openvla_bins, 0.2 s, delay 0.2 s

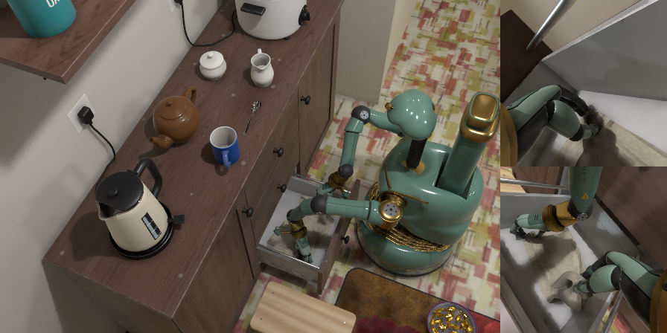R 308 143 2046, 27 66 70, -94 2 35, 0, tips 12 34 106, 17 41 105, 2 39 106. L 211 369 2070, 1 60 80, -52 -68 51, 27, tips 13 -20 104, 17 -59 105, 3 -59 105. Camera 2068, -10 -54 -84

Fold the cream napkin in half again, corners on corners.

128 128 128 128 128 128 0 128 128 128 128 128 128 128 128 128 128 128 129 128 128 128 84 128 128 128 128 128 128 128 128 128
